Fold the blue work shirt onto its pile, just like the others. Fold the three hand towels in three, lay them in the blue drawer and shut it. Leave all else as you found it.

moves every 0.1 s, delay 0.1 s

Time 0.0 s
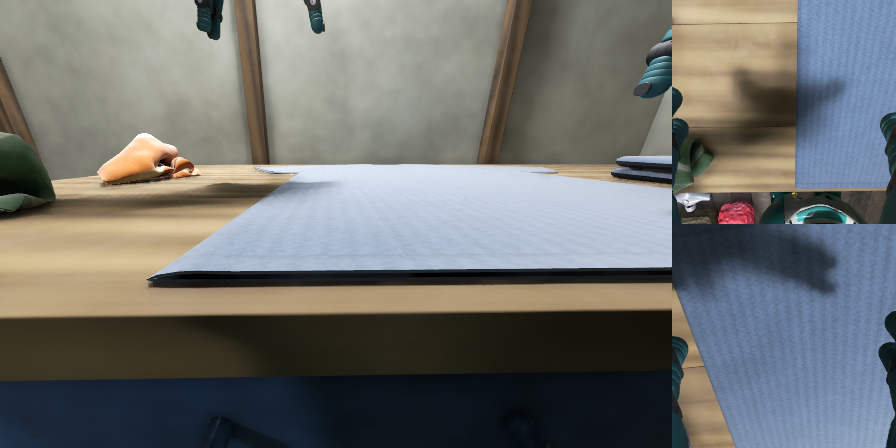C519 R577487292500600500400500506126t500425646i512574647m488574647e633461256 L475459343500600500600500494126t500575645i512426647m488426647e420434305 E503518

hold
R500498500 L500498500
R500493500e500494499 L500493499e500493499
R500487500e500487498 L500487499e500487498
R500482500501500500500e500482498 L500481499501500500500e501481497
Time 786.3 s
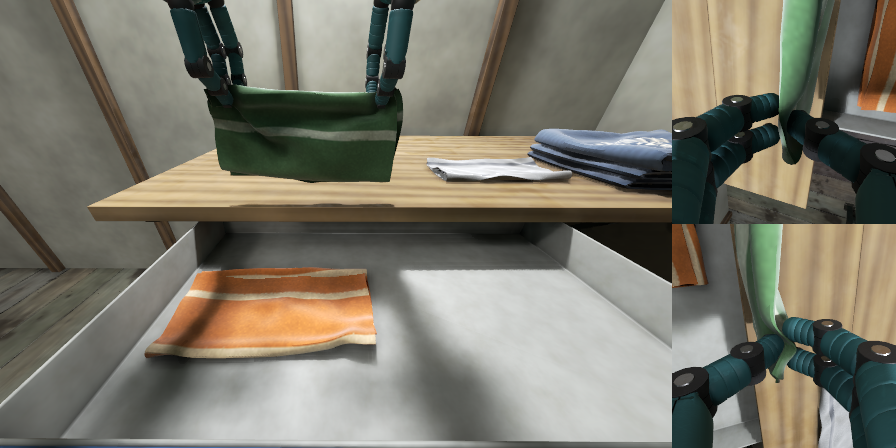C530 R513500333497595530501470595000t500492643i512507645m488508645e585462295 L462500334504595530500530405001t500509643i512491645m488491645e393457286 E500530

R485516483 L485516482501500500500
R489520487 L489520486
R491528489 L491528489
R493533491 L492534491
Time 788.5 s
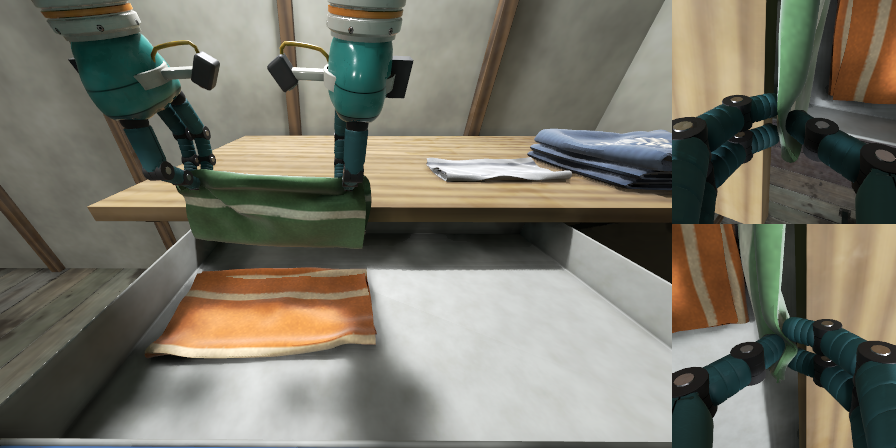C530 R504525321496594532500468595000t500492643i512507645m488508645e580477296 L452524322504595532500532405001t500509643i512491645m488491645e381467275 E500530

R500522490 L499521491
R500520487 L499519488
R500518485499500500500 L500518485499501500500
R500517484498500500500 L500517484498500500500
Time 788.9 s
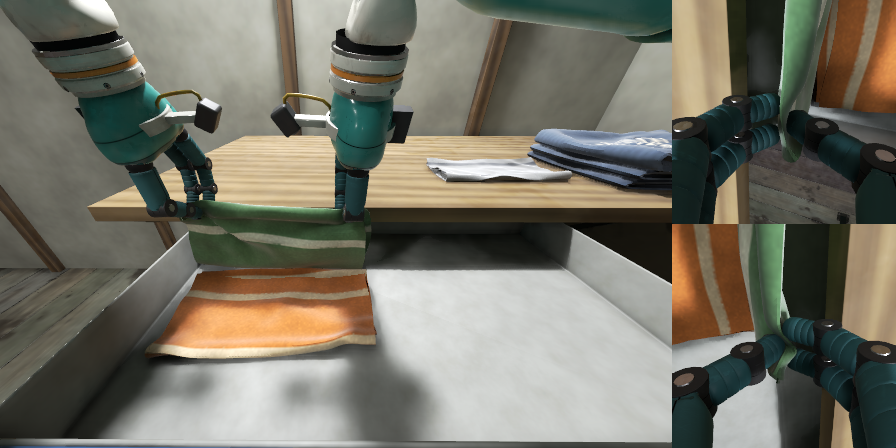C530 R504533317496594533500467595000t500492643i512507645m488508645e581483294 L452533319504595532500532405001t500509643i512491645m488491645e380472273 E500530

R500516483498500500500 L500517483498500500500
R500516483498500500500 L500516483498500500500
R500515483497500500500 L500516483497500500500
R500515482496500500500 L500515482496500500500
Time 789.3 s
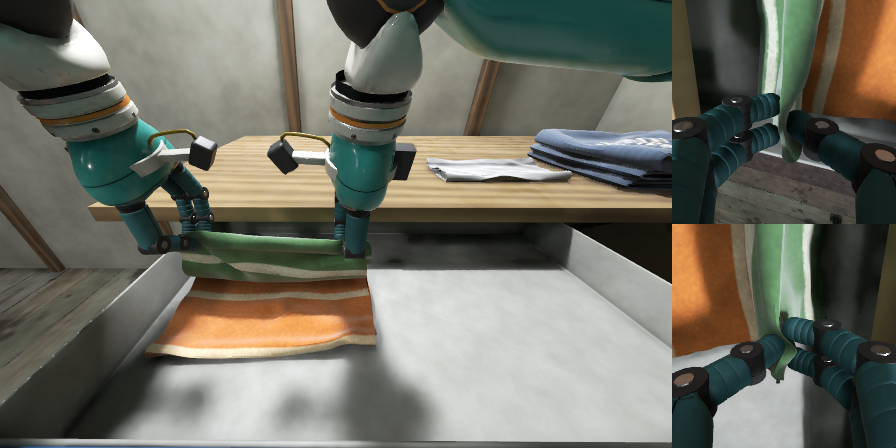C530 R504541309496595530500470595000t500492643i512507645m488508645e581488293 L452541311504595530500530404001t500509643i512491645m488491645e379476271 E500530

R500515482496500500500 L500514482496500500500
R500514483495500500500 L500514482495500500500
R500513483494500500500e500507498 L500514481494500500500
R500513482494500500500e500506498 L500514481494500500500
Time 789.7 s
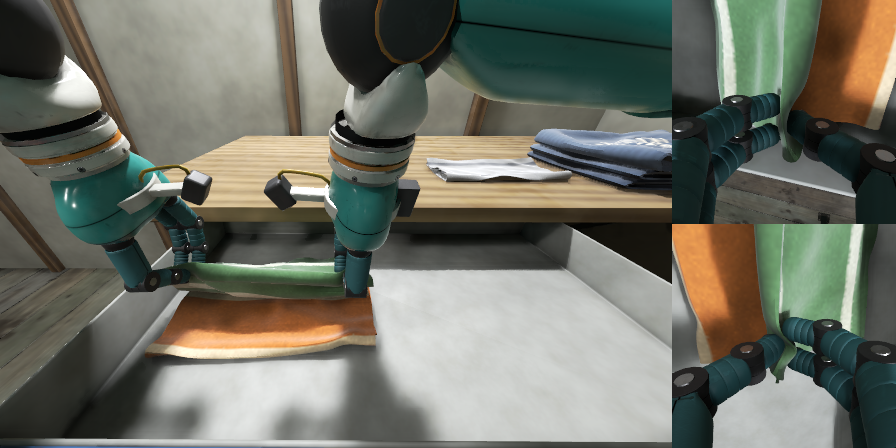C530 R504548301496597524500476597000t500492643i512507645m488508645e581493291 L452548302504597523500523403001t500509643i512491645m488491645e378479270 E500530

R500513482493500500500 L500513482493500500500i500508498
R500510486494500500500 L501509486494500500500
R500507491496500500500t500509496 L500507490496500500500
R500504495 Lt500490496m500508497
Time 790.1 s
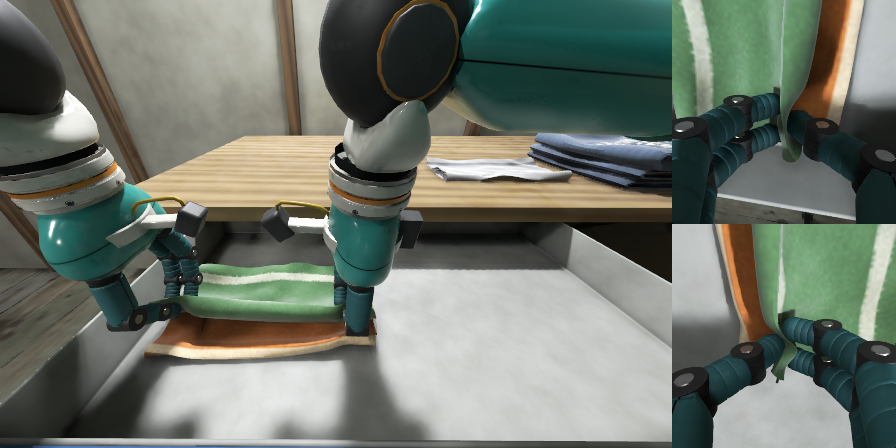C530 R504553294496599515500485599000t500492643i512507645m488508645e581496290 L452553295504599514500514401001t500509643i512491645m488491645e378482269 E500530

R500501498499500500500 L500501499499500500500
Ri500492497
Lt500489495i500508497m500509497
R500500500 L500500499
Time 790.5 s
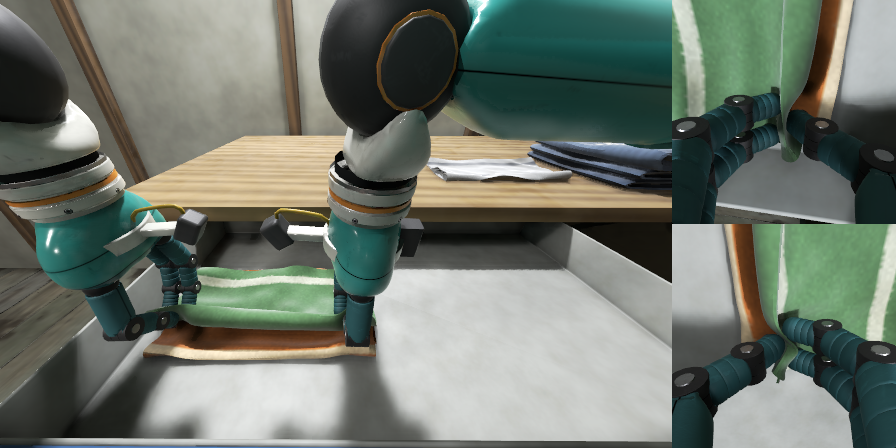C530 R504554292495599513500487599000t500492643i512507645m488508645e581497289 L452554293504599512500512401001t500509644i512491645m488491645e378482269 E500530

R500501496t500504499i500497499m500497499 L500500496t500495497i500504498m500504498
R500501491t500497501i500504501m500503501 L499501492t500502500i500498500m500498500
R500501489t500484503i500516502m500515502 L499501489t500515502i500485501m500485501
R500501490t500491502i500509501m500507501 L500500489t500508502i500492501m500493501
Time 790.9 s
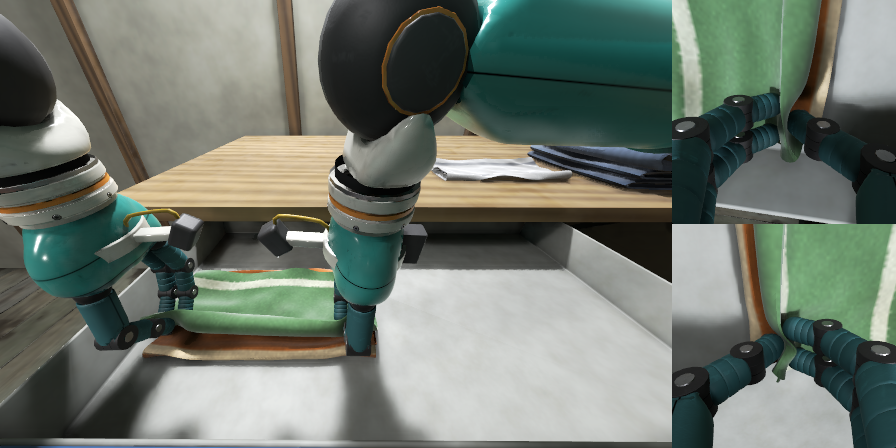C530 R504554290495599513500487599002t500490644i512509645m488510646e581497289 L452554291504599512500512401004t500511644i512491645m488490645e378482268 E500530

R500498493t500486502i500514501m500513501 L500497493t500514501i500486501m500487501
R501493496499500500500t500496500i500504500m500503500 L499493497499500500500t500504500i500495500m500496500
R501486499498500500500t500490500i500510500m500511500 L500486500498500500500t500510500i500490500m500490500
R501482501498500500500t500493500 L500483501498500500500
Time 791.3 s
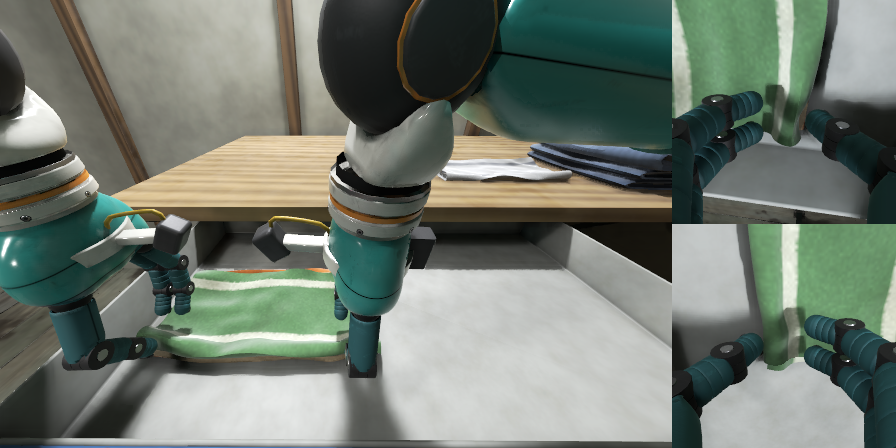C530 R504552287495599512501488599027t500477646i512522647m488521647e581498289 L452552288504599511500511401029t500523645i512478646m488478646e377482268 E500530

R500488501 L500488501
Rt500497500i500503500m500503500 L500496500499500500500
R500500500
Ri500501500
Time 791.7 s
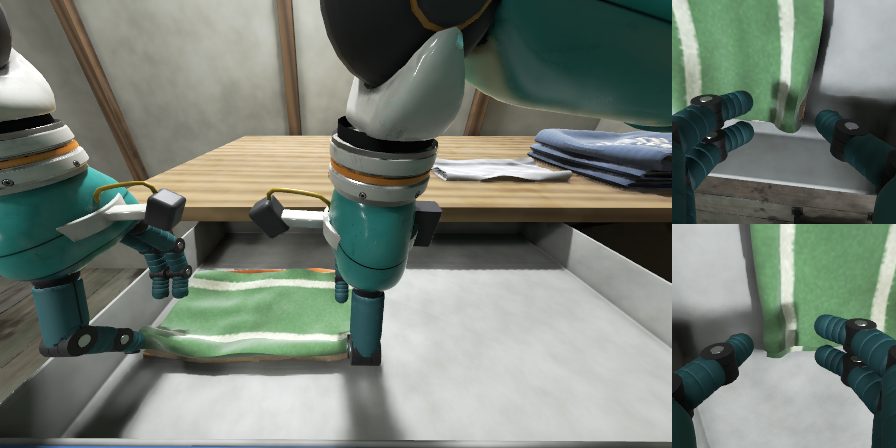C530 R504548287495599511500489599041t500470646i512528647m488529647e581495290 L452548288504599509500509400041t500530645i512472646m488472646e377479268 E500530

R501498501 L500498501
R503490506 L503490505
R506480512t500501500i500499500m500499500 L506480509t500499500
R509471519t500505499i500497500m500497500 L510472515501501499500t500496499i500503500m500503500
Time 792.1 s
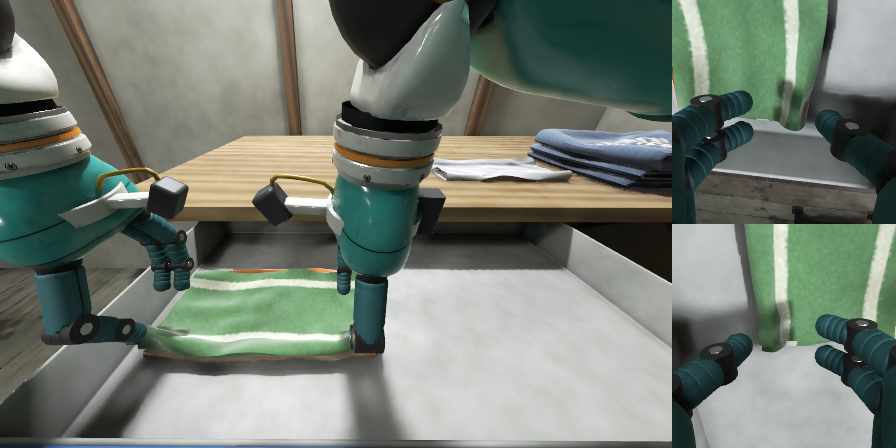C530 R505545289495599511501489599042t500470646i512529647m488529647e581494290 L453545290504599509500509400041t500530645i512471646m488471646e377478269 E500530

R512466523t500501500i500499500m500499500 L514468521t500498500i500502500m500502500
R516468527499500500500t500504499i500497499m500497499e517473502 L517469525t500496499i500503499m500503499
R519473530t500499500i500500501m500499500 L519474528t500501500i500500501m500500501
R520476534i500500501m500501500 L522478532m500499500
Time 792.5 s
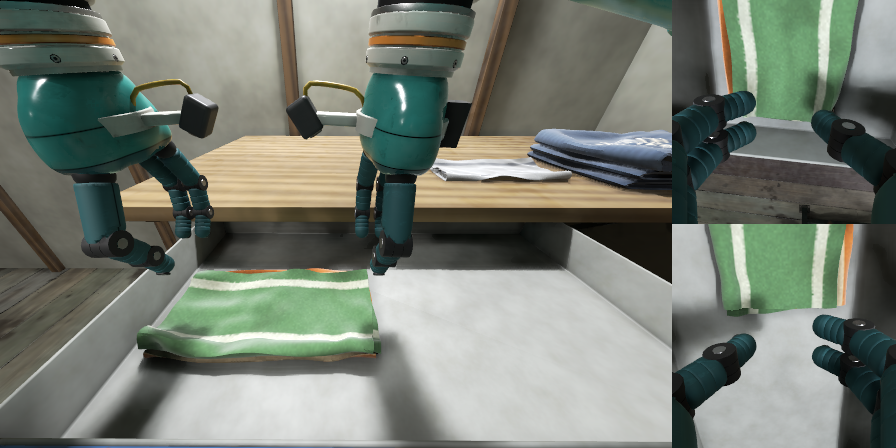C530 R511532300495599510501490600036t500473645i512526646m488526646e587484292 L459531300505599510499510401036t500527645i512474646m488474646e382473275 E500530

R522479536i500501500m500501500 L523480535i500499501
R523482538 L523482538
R523486540 L523486540
R522491541 L522491540
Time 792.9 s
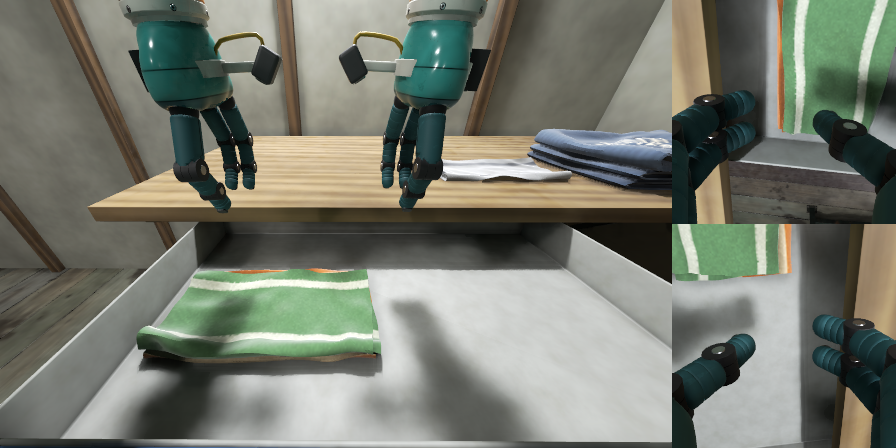C530 R521523316495599509500491600038t500472645i512527646m488527646e594476290 L469523315505599510499510400038t500528645i512473647m488473646e394471286 E500530

R521496541 L522495541
R520500541 L521499542
R519501542500500500500 L520500542
R518501543 L519500541500500500500
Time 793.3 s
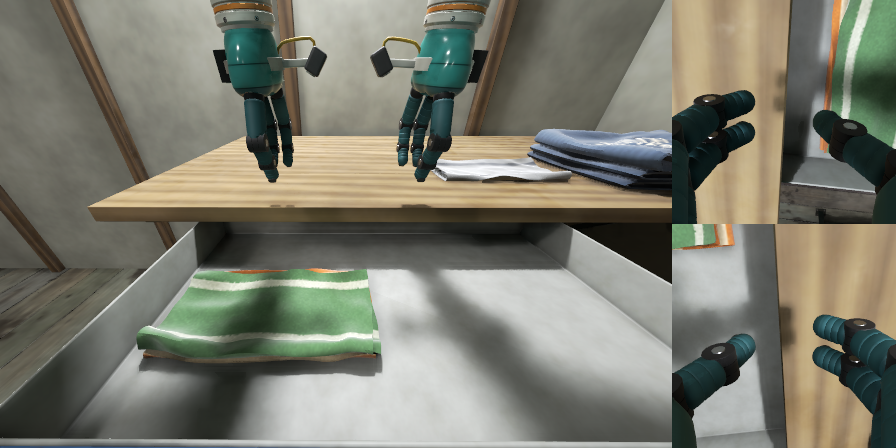C530 R530521334495599509500491600038t500472645i512527646m488527646e596474290 L479521334505599509499509400039t500528645i512473647m488473646e408470294 E500530

R517501544 L518500542
R517502544 L518502544
R516502543500500500500 L516503543
R512502534e483493508 L512502534
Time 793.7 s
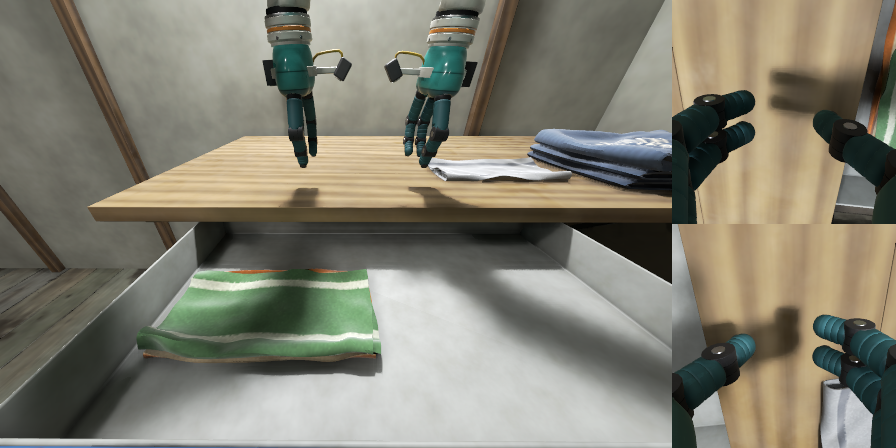C530 R538522353495600508500492600038t500472645i512527646m488527646e591473292 L487522352505600508499508400039t500528645i512473647m488473646e425469299 E500530

R508501523 L508501524501500500500
R504500512 L504501513
hold
L500500501
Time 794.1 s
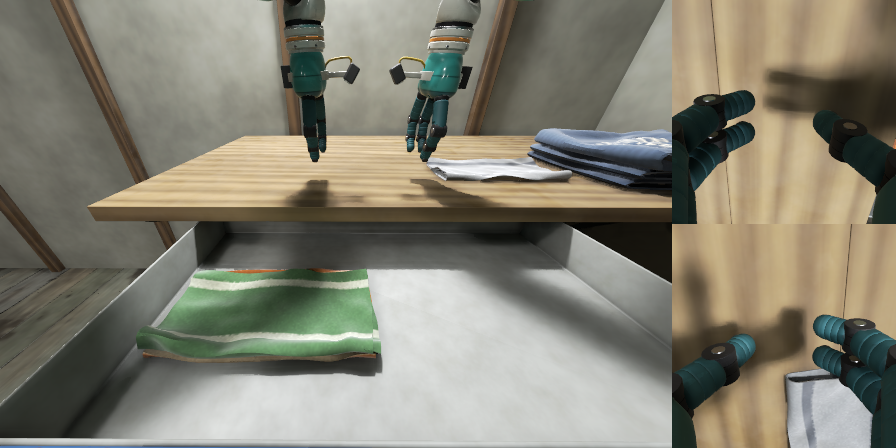C530 R541522362495600508500492600038t500472645i512527646m488527646e585471295 L490522361505600509499509400039t500528645i512473647m488473646e437468300 E500530

hold
hold
B500498500
B500495500
B500490500
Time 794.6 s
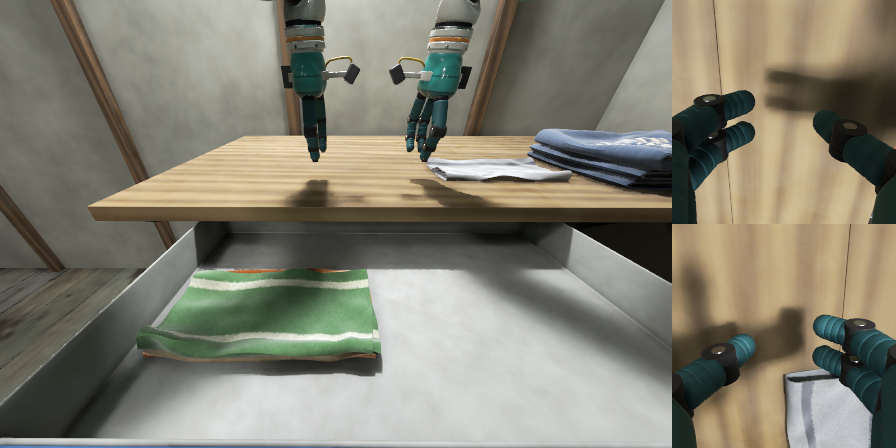C530 R541522362495600508500492600038t500472645i512527646m488527646e585471295 L490522361505599509499509400039t500528645i512473647m488473646e438468300 E500530

B500486500
B500482500
B500479500
B500475500
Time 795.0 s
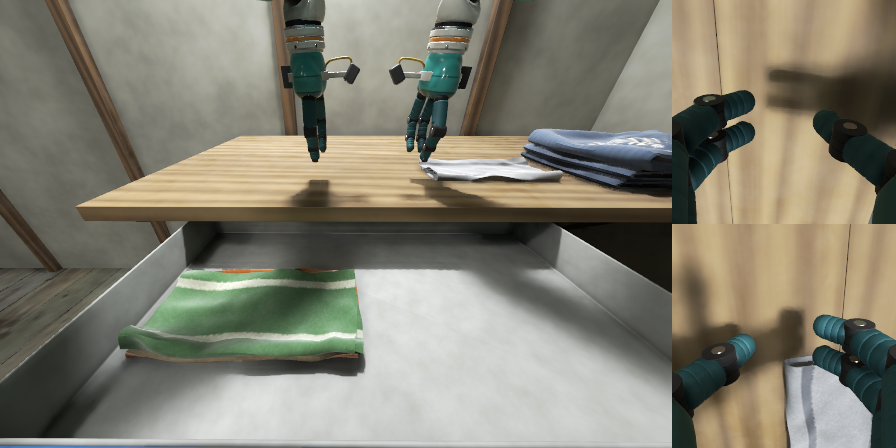C530 R541522362495600508500492600038t500472645i512527646m488527646e585471295 L490522361505599509499509400039t500528645i512473647m488473646e437468300 E500530

B500472500
B500470500
B499468500
B499466500
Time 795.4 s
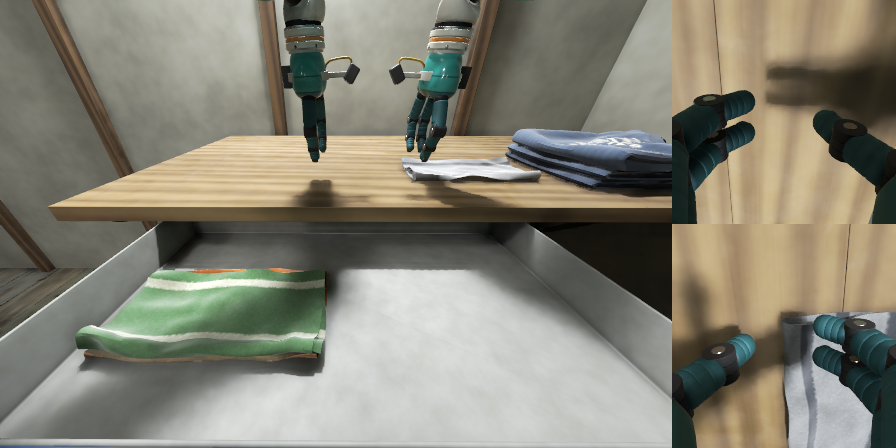C530 R541522362495600508500492600038t500472645i512527646m488527646e585471295 L490522361505599509499509400039t500528645i512473647m488473646e437468300 E500530

B500464500
B500463500
B500462500
B500463500
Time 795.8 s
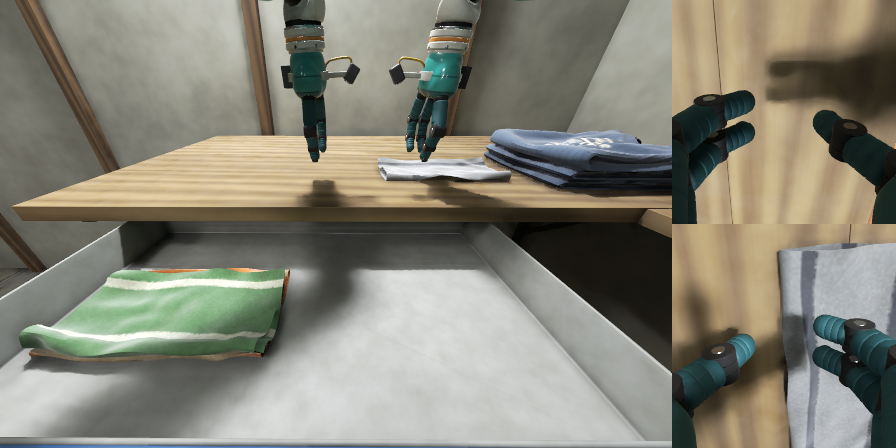C530 R541522362495600508500492600038t500472645i512527646m488527646e585471295 L490522361505599509499509400039t500528645i512473647m488473646e437468300 E500530

B500463500
B500463500
B500465500
B500467499
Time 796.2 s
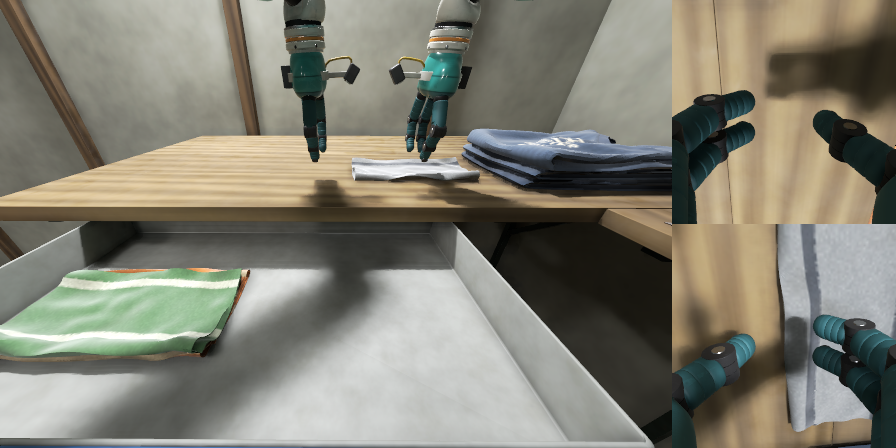C530 R541522362495600508500492600038t500472645i512527646m488527646e585471295 L490522361505599509499509400039t500528645i512473647m488473646e437468301 E500530

B499468499
B499471500
B500474500
B500477500
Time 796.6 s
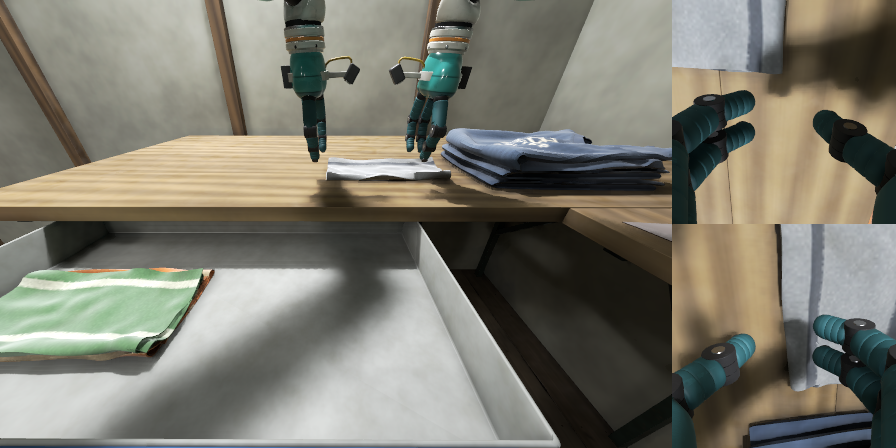C530 R541522362495600508500492600038t500472645i512527646m488527646e585471295 L490522361505599509499509400039t500528645i512473647m488473646e437468300 E500530

B500480500
B500484500
B500488500
B500492500
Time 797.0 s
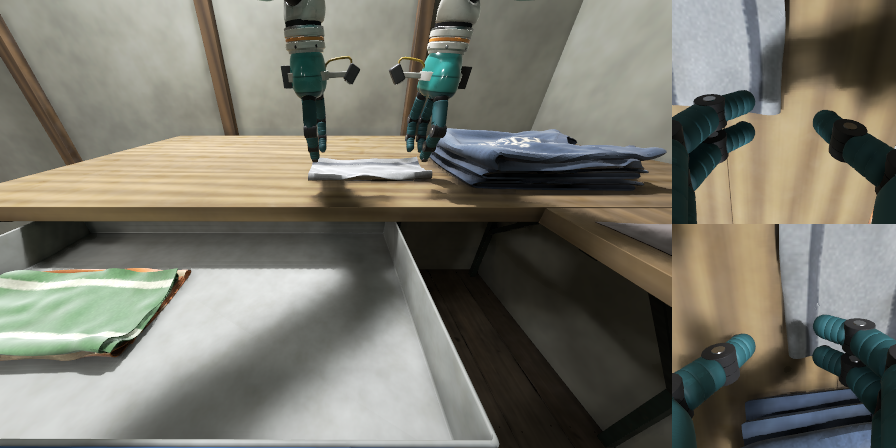C530 R541522362495600508500492600038t500472645i512527646m488527646e585471295 L490522361505599509499509400039t500528645i512473647m488473646e437468300 E500530

hold
hold
hold
hold
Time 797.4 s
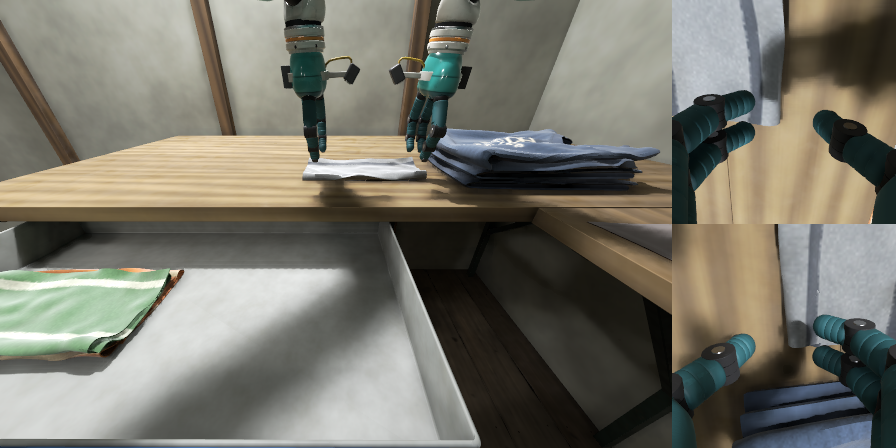C530 R541522362495600508500492600038t500472645i512527646m488527646e585471295 L490522361505599509499509400039t500528645i512473647m488473646e437468300 E500530

hold
R500501501 L501501501i500501499
R500506505499500499500t500502500i500499500m500499500 L502507505499500500500t500499500i500503499m500501500
R500512510498500499500t500506498i500496499m500496499 L503513510498499501500t500495499i500505498m500504499
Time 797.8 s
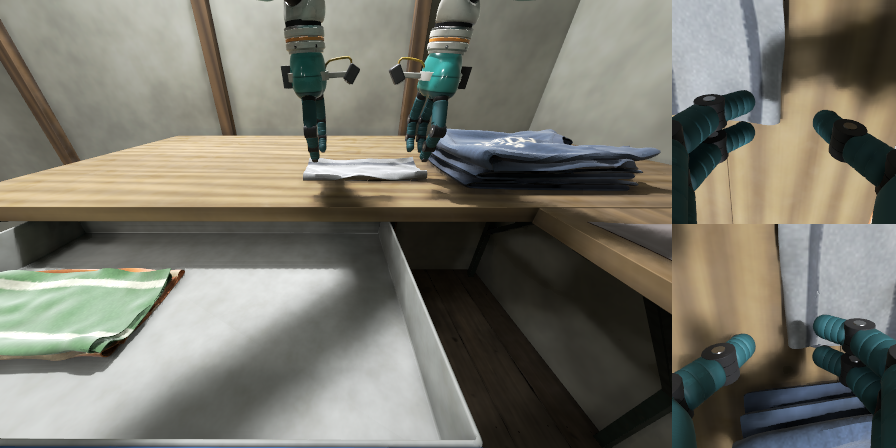C530 R541522362495600508500492600038t500472645i512527646m488527646e585471295 L490522361505599509499509400038t500528645i512473647m488473646e437468300 E500530

R500516511t500502500i500499500m500499500 L503517511498499501500t500499500i500501500m500501500
R500518510499500499500t500506499i500495499m500495499 L503518509498500501500t500495499i500504499m500504499
R500519507t500500501i500500501m500500501 L502519506t500500501i500500501m500500501
R500517505t500504500i500497500m500497500 L501517505t500495499i500504499m500504499
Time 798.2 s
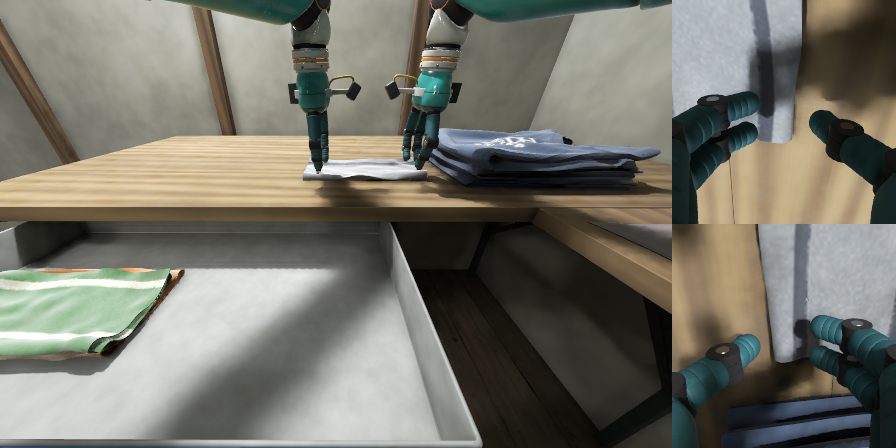C530 R541529366496600506500494600032t500476645i512525646m488525646e578473297 L491529365504600506500506400033t500526645i512476646m488475646e447470300 E500530

R501511503t500497501i500501501m500501501 L500511503t500502501i500498501m500499501
hold
Li500497501
Rt500498500i500501500m500501500
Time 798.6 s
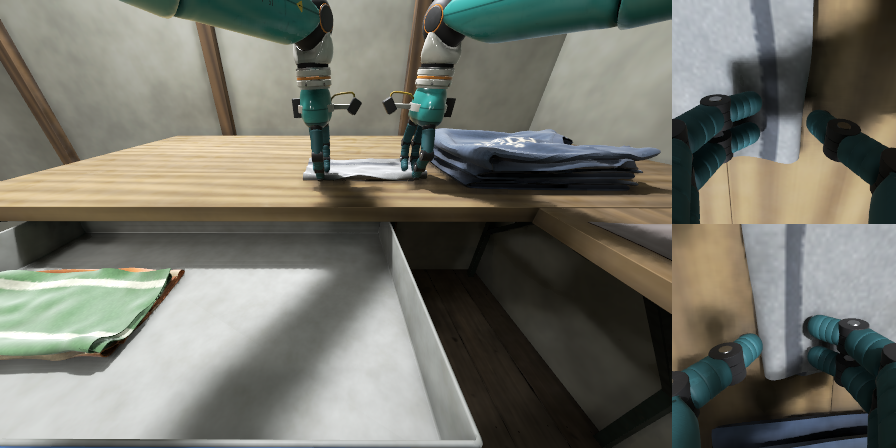C530 R541534368496600506500494600031t500476645i512524647m488524646e576475297 L492534367504600506500506400032t500525645i512477646m488476646e451472299 E500530

hold
R500502500 L500502500
R500503500 L500503500
R499503500 L500503500
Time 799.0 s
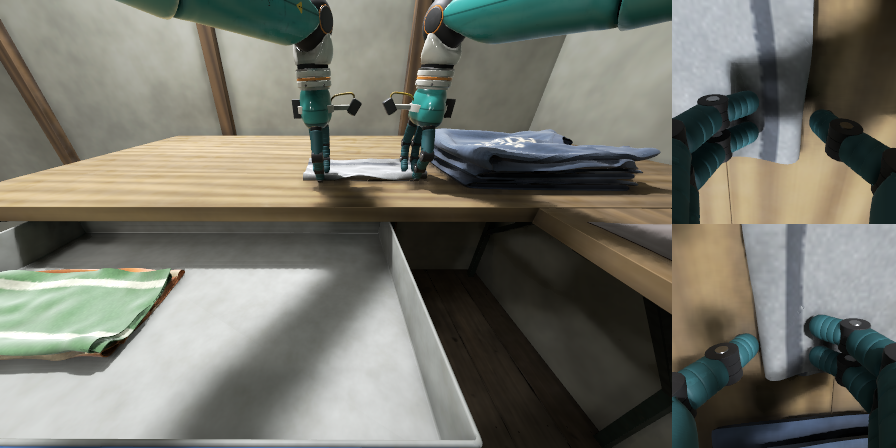C530 R541534368496600506500494600033t500474645i512525647m488525647e576475297 L492534367504600506500506400034t500526645i512475647m488475647e451472299 E500530

R500503500 L500503501
R500504500 L500504501
R500504500 L500504500
R500504500
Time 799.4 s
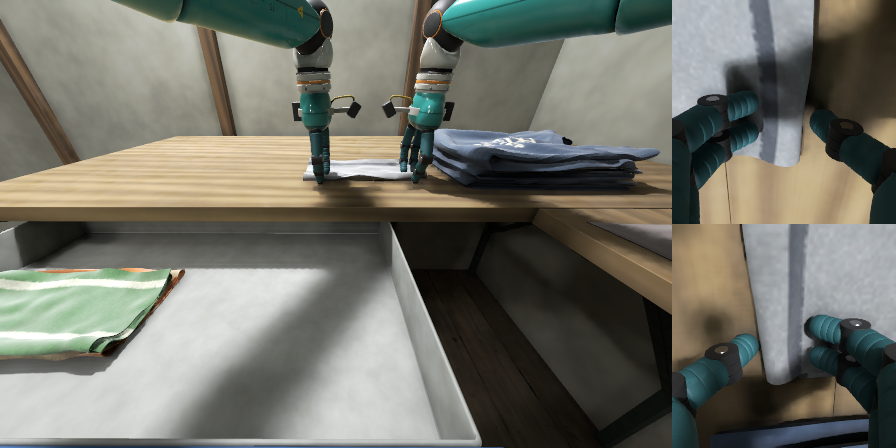C530 R541535368496600506500494600033t500474645i512525647m488525646e576476297 L492535367504600506500506400034t500526645i512475647m488475647e452472299 E500530

hold
R500505501
R500504501t500499501
Lt500501501
hold
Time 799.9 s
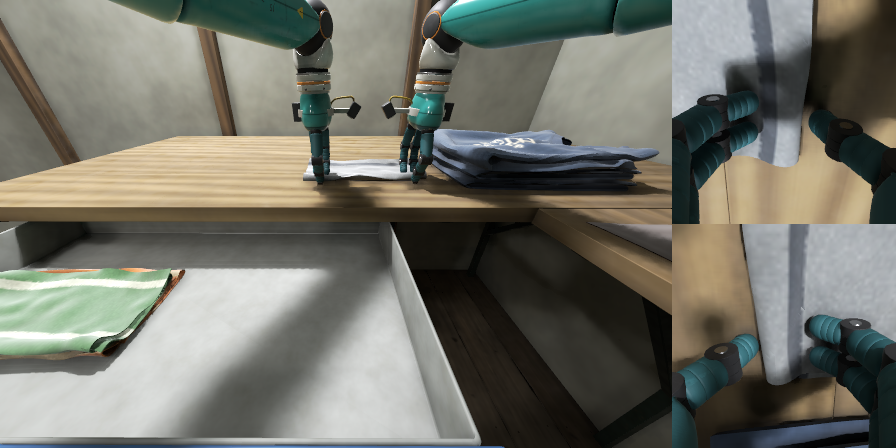C530 R541535368497600506500494600033t500474645i512525647m488525646e575476297 L492535367504600506500506400033t500525645i512475647m488475647e452472299 E500530

L500504501
Lt500502501
Rm500500501 Lm500501500
hold
Lt500501501
R500504501t500504499i500497499m500497499 Lt500497499i500503499m500503499
Rt500508498i500494499m500494499 L500504502t500493498i500506499m500506499
R500503502t500513496i500490497m500491497 L500504503t500488497i500509498m500509498
Rt500514495i500489497m500489497 L500503503t500489497i500508498m500508498
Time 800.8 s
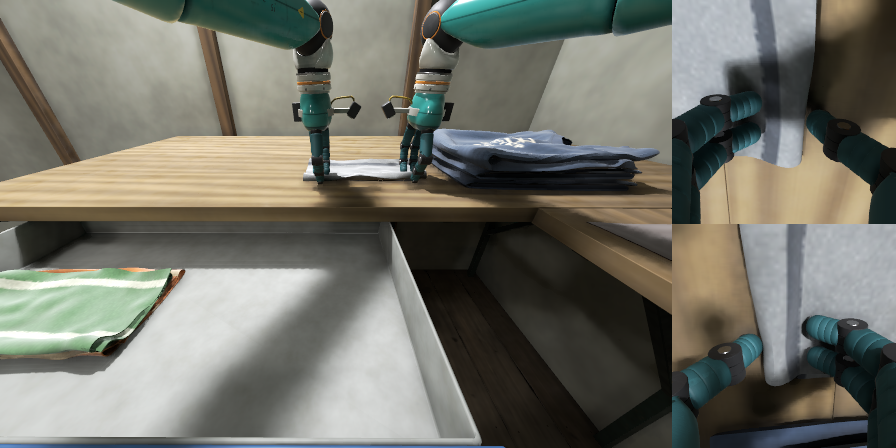C530 R541535368497600506500494600026t500479644i512521646m488522646e575476297 L492535367504600505500505400027t500522644i512479646m488478646e453472299 E500530

R500503502t500511497i500490498m500490498 L501502502t500489497i500509498m500509498
Rt500507498i500493499m500492499 L500502501t500491497i500508498m500509498
R500502501t500505499i500495499m500494499 L500502501t500493498i500507499
R501503502t500505499i500495499m500494499 L500503502t500494499i500506499m500507499
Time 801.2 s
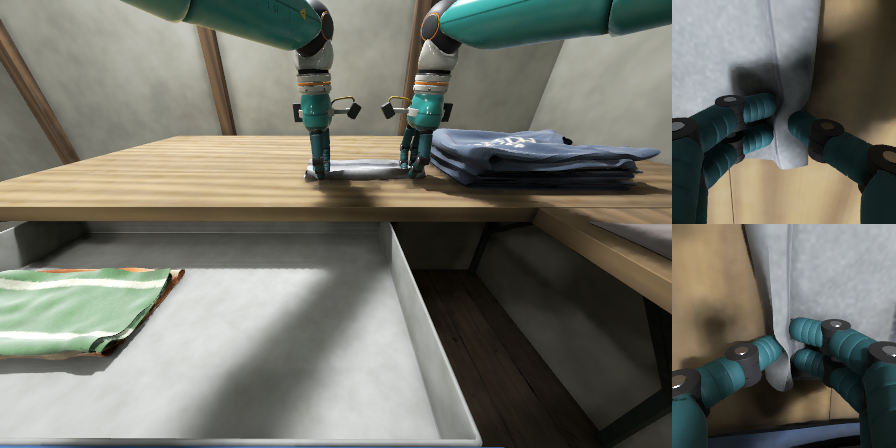C530 R541536369496600506500494600005t500490641i512511643m488513644e574476297 L492536368504600506500506400006t500510641i512488644m488487644e454472299 E500530

Lt500495499
R501503501500500500500t500505499m500494499 L500503501501500500500t500495499i500504500m500505500
R500504502501500500500t500506498i500496499m500494499
Rm500494499 L499504502501500500500t500494498i500504499m500505499
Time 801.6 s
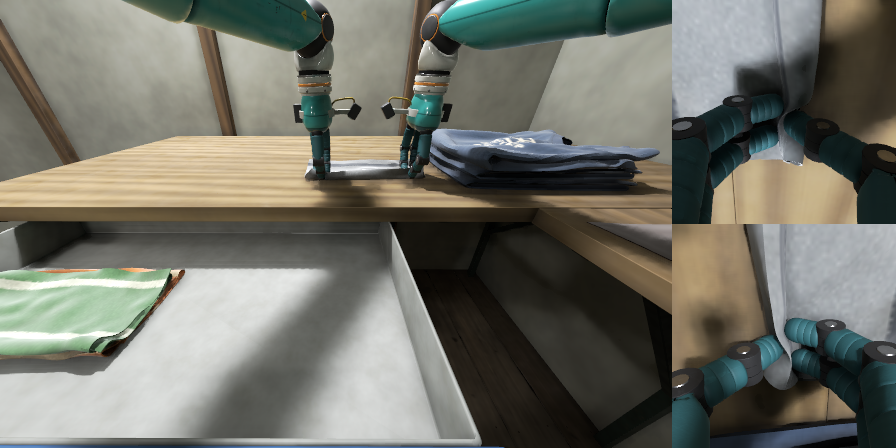C530 R541536369496600507500493600001t500491642i512508643m488511644e574476298 L492536369504600507500507400000t500509642i512492644m488490644e455472299 E500530

R501504501501500500500t500507498i500496499 Lt500493498i500504499m500506499
R501504502m500495499 L499504502i500504499
R501504502501500500500i500496499m500494499 L499504502501500500500t500492497i500505499m500506499
R501504503t500508497i500495499 L499504503t500491496i500506498
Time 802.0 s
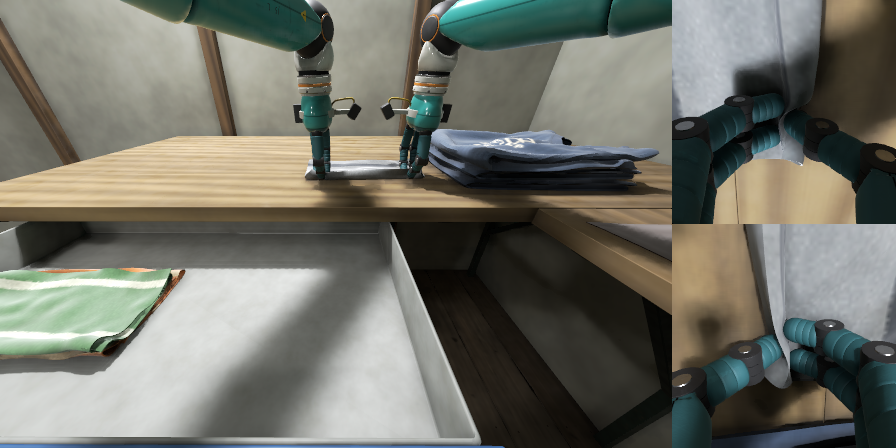C530 R541536370496600509500491600000t500491642i512508643m488509644e574476298 L492536369504600508500508400000t500509643i512492644m488491644e455472299 E500530

L499504503501499500500m500506498
R501504502501500500500m500494498
R501504503t500509496i500495498 L499504502501500500500m500506498
R501504503501501500500
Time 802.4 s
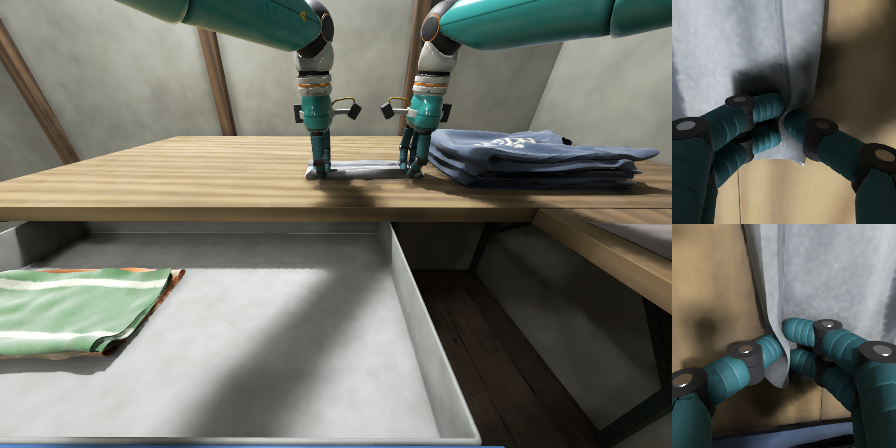C530 R541536371496599510500490599000t500491643i512507644m488509644e575476297 L492536370504599510500510400000t500509643i512492644m488492644e454472299 E500530

R501504502m500494498 L499504502
R502504501500500500500
hold
hold
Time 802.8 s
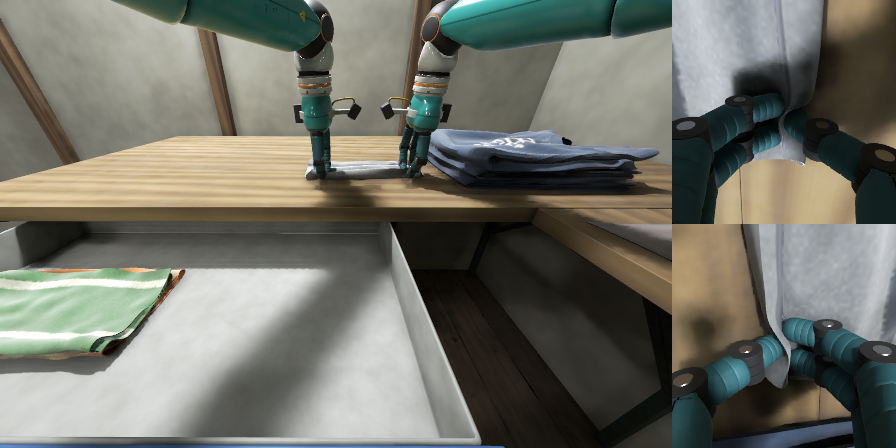C530 R541536371496599511500489599000t500491643i512507644m488508644e575476297 L492536370504599511500511401000t500509643i512492644m488492644e453473299 E500530

hold
L499503501
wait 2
R502496501 L498496501501500501500
R502488501501500500500 L497487501502500501500
R502482500502500500500i500494498m500494498 L498481501502500500500m500507498
R501480499502500500500t500508497 L499480499502500500500
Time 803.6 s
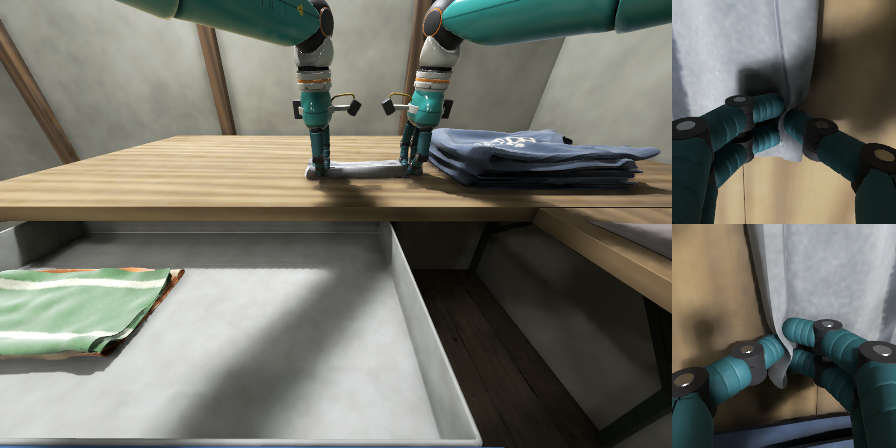C530 R541533371496599512500488599000t500493642i512507644m488508644e576475297 L492533370503599512500512401000t500508643i512492644m488492644e450471300 E500530

R500480499502500500500 L500481499502500500500t500490496i500507497
R500482500502500500500m500493498 L500483500502500500500
R500490500i500493498 L499490500m500507497
R500497500t500509496
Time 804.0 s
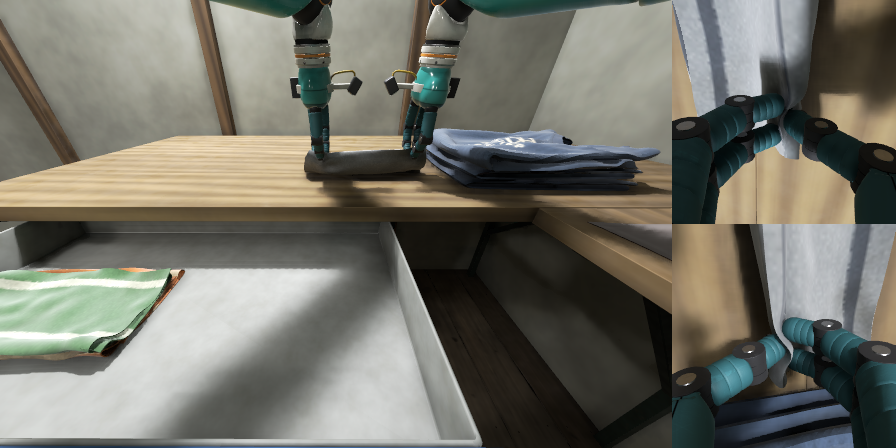C530 R541525371496599515500485599000t500493643i512507644m488508645e579472297 L492525370503599515500515401000t500508643i512492645m488492645e446467300 E500530

Rm500492497 L500501500500500500500m500508497
Ri500493497
Li500508497
Rt500510496i500492497 Lt500490495
hold
R500502500
Rt500510495m500491496
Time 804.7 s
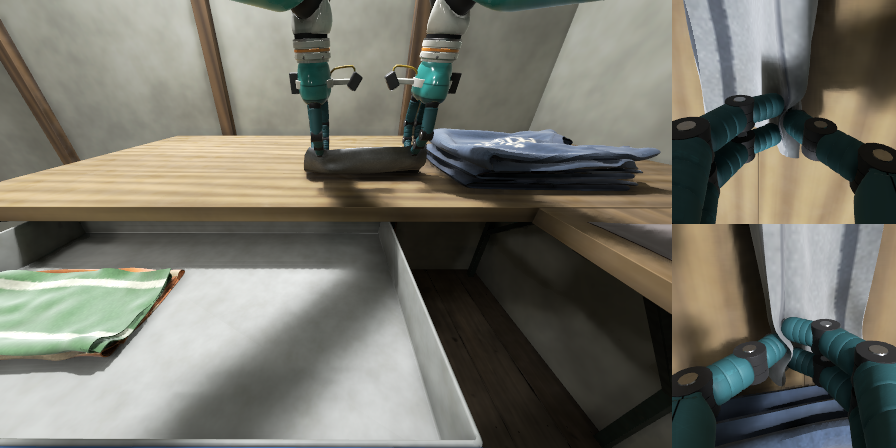C530 R541524371496599515500485599000t500493643i512507645m488508645e579471297 L492524370503599516500516401000t500508643i512492645m488492645e446467300 E500530

hold
hold
R500492499501500500500 L500493499501500500500
R500482498503500500500 L500484499502500500500
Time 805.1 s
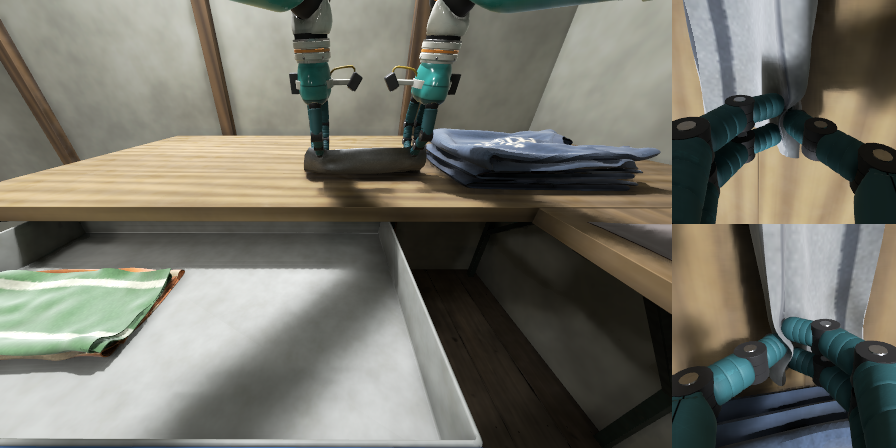C530 R541524371496599515500485599000t500493643i512507645m488508645e579471297 L492524370503599516500516401000t500508643i512492645m488492645e446467300 E500530

R499473496504500500500 L499474497504500499500
R497470493504500500500 L498470494504500499500
R494467490504500500500 L494468490503500500500
R492468486503500500500e509484497 L492468487503500500500
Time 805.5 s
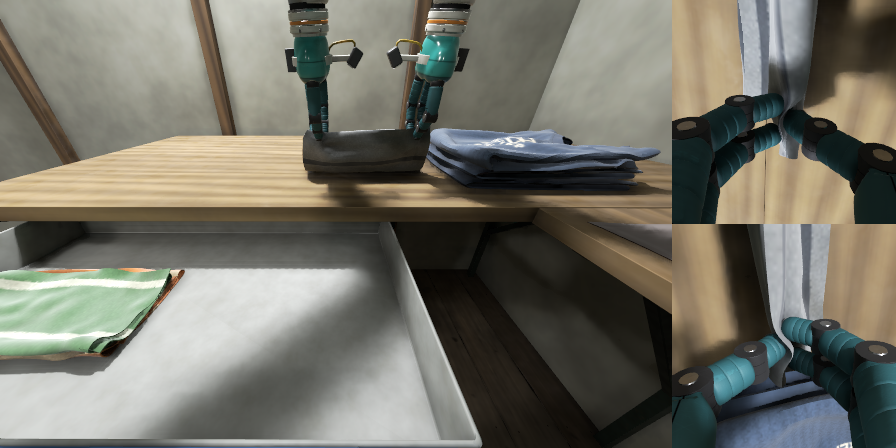C530 R540514369496598521500479598000t500493643i512507645m488508645e584468296 L491514369504598521500521402000t500508643i512492645m488492645e439463301 E500530

R489474483502500500500e508486498 L489474483503500500500
R486480480502500500500 L486480480
R482487477 L482487477501500500500
R480485476501500500500 L480485475
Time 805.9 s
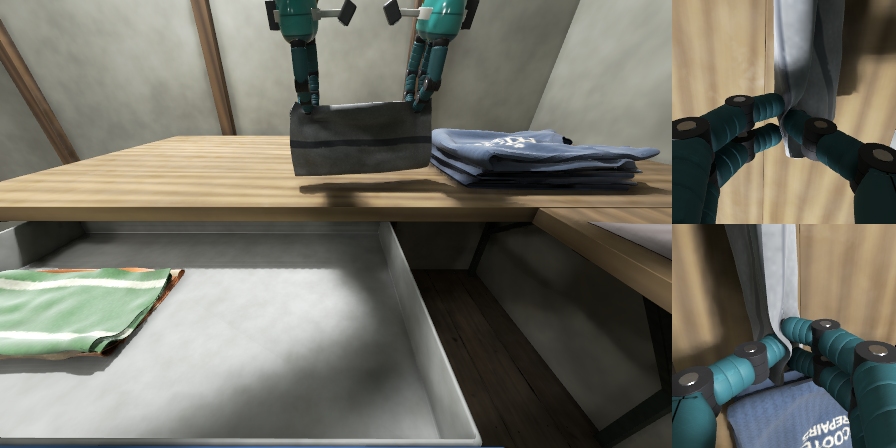C530 R536502362496597525500475597000t500494643i512507645m488508645e588462295 L486502361504597525500525403000t500508643i512492645m488492645e428458300 E500530

R477491473501500500500 L477491472500500500500
R476493472501500500500 L477493472501500500500
R477495472501500500500 L477496472
R478498472501500500500 L478499472500500500500
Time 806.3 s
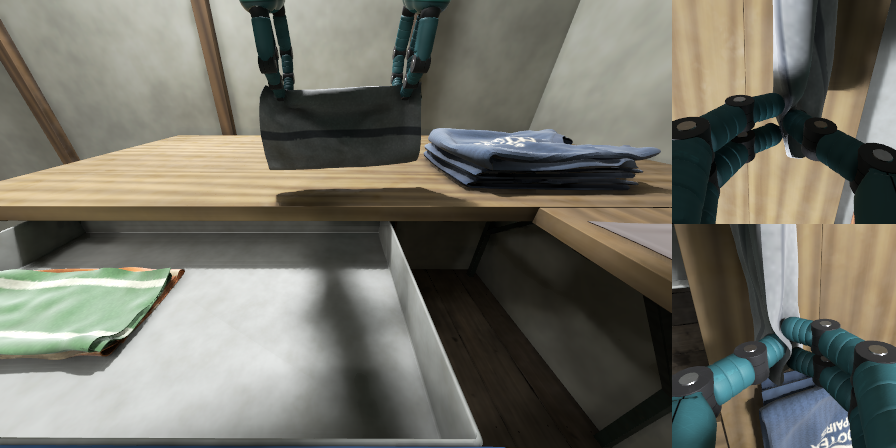C530 R527497352496596527500473596000t500494643i512507645m488508645e588461295 L478497351504596527500527404000t500508643i512492645m488492645e412456295 E500530

R478502471501500500500 L478502471501500500500
R477506469 L477506470
R477509469501500500500e492503502 L477509469
R479512471e491503502 L478512470501500500500
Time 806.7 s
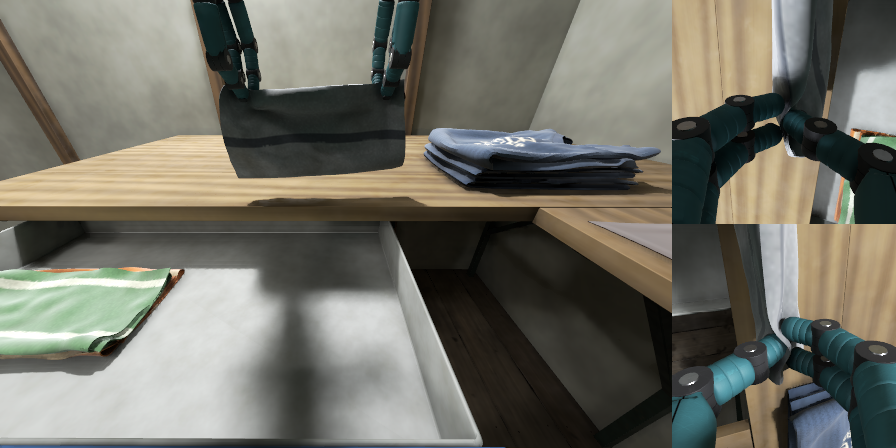C530 R516497338497596529500471596000t500494643i512507645m488508645e585462295 L467498337504595530500530405000t500508643i512492645m488492645e398456288 E500530

R483514476501500500500 L482515475
R486517481 L486518481500500501500
R489520487 L490520487
R492525490 L492524491500500500500
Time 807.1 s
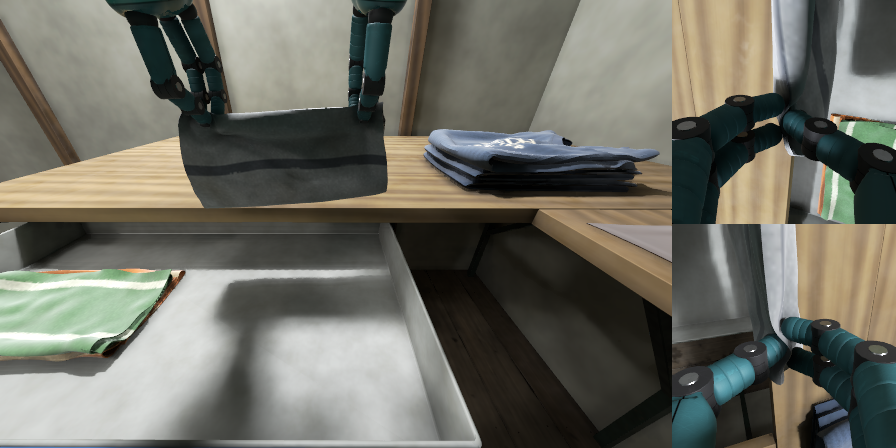C530 R508504327497595531500469595000t500494643i512507645m488508645e582465296 L459505326504595531500531405000t500508643i512492645m488492645e387458281 E500530

R494532492 L493532493
R495534494 L495535495
R497530496 L497530497
R499522499 L499521498
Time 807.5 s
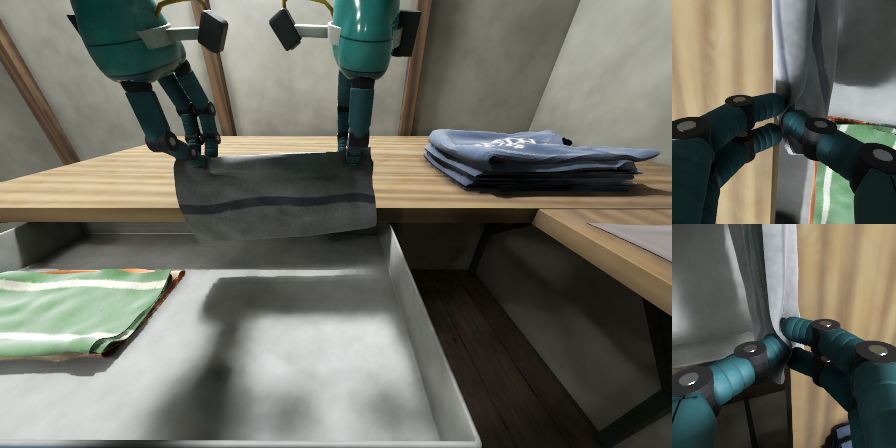C530 R505517323497595531500469595000t500494643i512507645m488508645e580473296 L456518322504595531500531405000t500508643i512492645m488492645e384464278 E500530

R500512500 L500511499
hold
hold
hold
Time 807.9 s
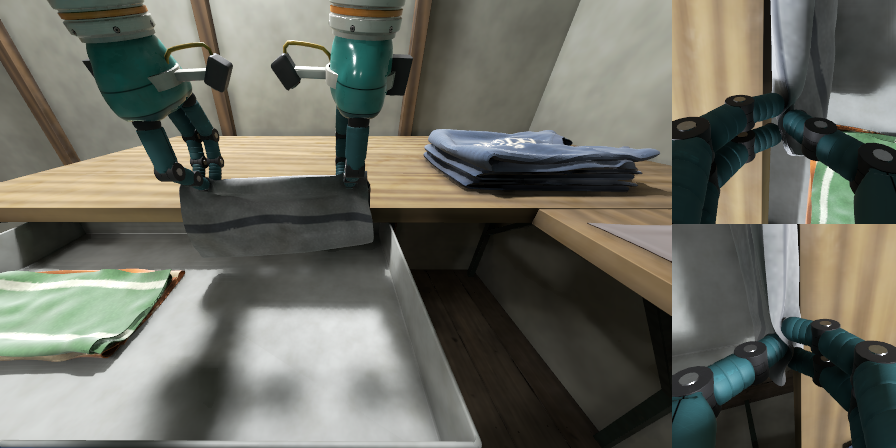C530 R504523323497595531500469595000t500494643i512507645m488508645e580477296 L455524322504595531500531405000t500508643i512492645m488492645e383467277 E500530

hold
hold
hold
hold
